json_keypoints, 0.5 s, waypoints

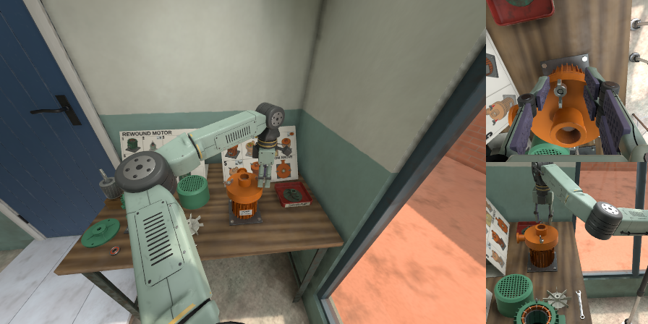R 708 -183 197, 0 0 -100, -97 26 0, 46. Base. Camera 244 -16 600, 82 -15 -56, -18 -98 0
{"arm": {"points": [707.3, -182.8, 316.6, 739.6, -191.3, 196.7, 675.7, -174.3, 196.5]}, "base": [0.0, 0.0, 0.000]}

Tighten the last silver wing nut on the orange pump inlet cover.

{"arm": {"points": [675.1, -153.9, 317.6, 707.5, -162.2, 197.7, 643.5, -145.4, 197.5]}, "base": [0.1, 0.0, 0.000]}
